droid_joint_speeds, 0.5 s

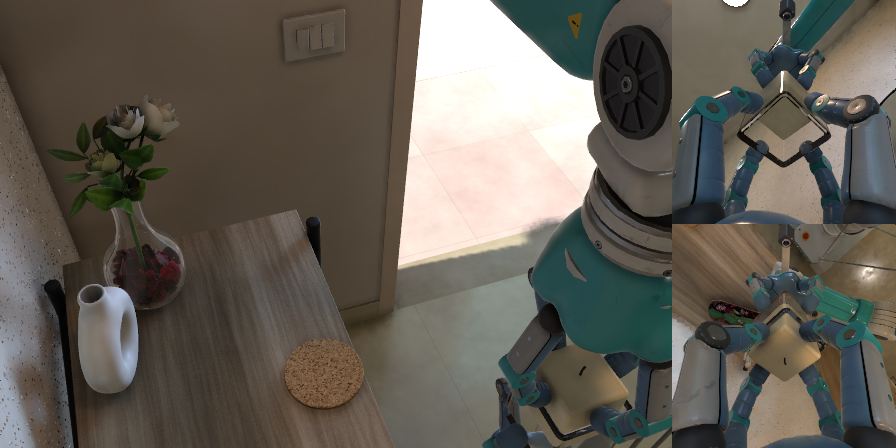R joints 120 45 -71 99 125 -97 -7, 345 -62 409, 0 0 -100, -3 100 0, 38, tips 0 -25 122, 26 0 122, 0 26 123, -25 0 123. L joints 40 -6 -55 75 28 82 22, 345 -60 353, 0 0 100, 0 -100 0, 47, tips 0 31 123, 31 0 123, 0 -30 123, -30 0 123. Torso joints 445. Camera 550 101 774, -22 -65 -73, -95 32 0

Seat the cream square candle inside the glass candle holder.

[0.00, 0.00, 0.00, 0.00, 0.00, 0.00, 0.00, 0.65, 0.000, -0.016, 0.004, 0.018, 0.003, 0.004, -0.001, 0.019, 0.004, -0.018, 0.003, 0.004, 0.00, 0.00, 0.00, 0.00, 0.00, 0.00, 0.00, 0.74, 0.000, 0.000, 0.000, 0.000, 0.000, 0.000, 0.000, -0.003, 0.001, 0.000, 0.000, 0.000, 0.000]
